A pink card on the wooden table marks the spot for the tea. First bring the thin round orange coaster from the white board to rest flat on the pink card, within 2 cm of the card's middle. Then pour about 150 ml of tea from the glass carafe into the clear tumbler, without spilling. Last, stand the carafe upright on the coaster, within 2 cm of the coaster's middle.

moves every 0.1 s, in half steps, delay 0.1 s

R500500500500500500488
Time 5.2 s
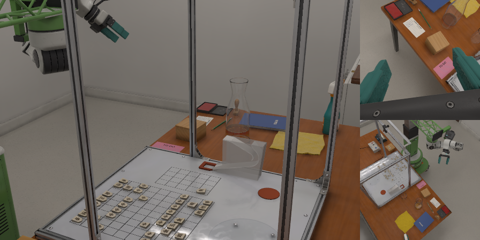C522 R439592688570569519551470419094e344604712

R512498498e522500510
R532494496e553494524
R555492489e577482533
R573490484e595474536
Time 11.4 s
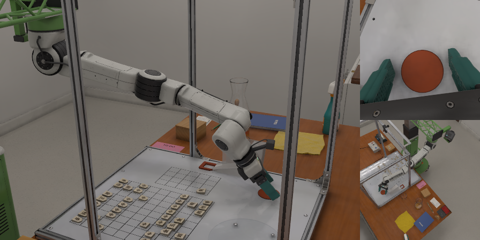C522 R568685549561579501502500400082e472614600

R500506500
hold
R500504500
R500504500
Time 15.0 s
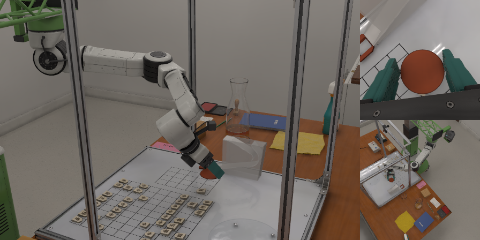C522 R517671559552579534555500416066e478604620

R404496563502470501500e506464525
R410496569502482501500e507438529
R416498576
R425498583
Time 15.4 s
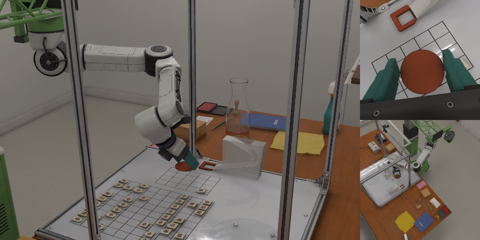C522 R500670571546578541567500426066e478598625

R434502591501498502500e497446551
R446502598e494436556
R456502601e490462572
R467506606e486486590
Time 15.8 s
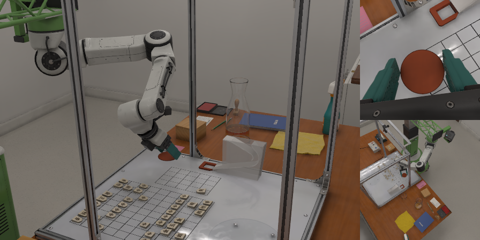C522 R485670592546578542568500426066e477587642

R480504606e479482596
R491504609e471478599
R502506610e464474601
R512506609e456472597
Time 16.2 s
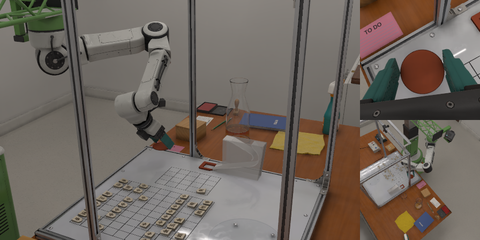C522 R481671615545579542568500427066e472583662

R518508607e448482604
R519514605e443488601
R518524601
R512538586
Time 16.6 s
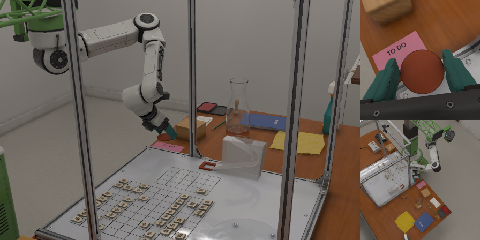C522 R485674637545579542568500427066e460580682

R504548570
R494552544
R490550522
R490540507
